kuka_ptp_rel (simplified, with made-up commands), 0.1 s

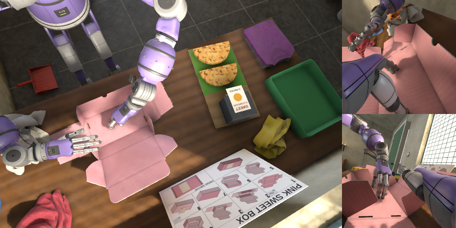R joints 70 47 -47 74 -41 58 110, 542 -145 52, -3 69 -72, 46 65 60, 28, tips 55 104 74, 26 140 101, 5 154 102, -17 145 97. L joints 127 29 -124 88 -46 29 125, 525 23 15, 1 -3 -100, -12 99 -3, 96, tips 15 12 122, 23 -106 124, 6 -107 125, -10 -40 66. Torso joints 373. Base. Camera 776 39 843, -20 20 -96, 49 87 8

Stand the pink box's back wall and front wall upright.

R: PTP_REL {A1 0.78, A2 -2.05, A3 -0.34, A4 -4.00, A5 0.17, A6 2.08, A7 -0.92}
L: PTP_REL {A1 0.18, A2 -0.02, A3 -0.15, A4 0.25, A5 -0.09, A6 -0.18, A7 0.22}
L: GRIP(88.6)
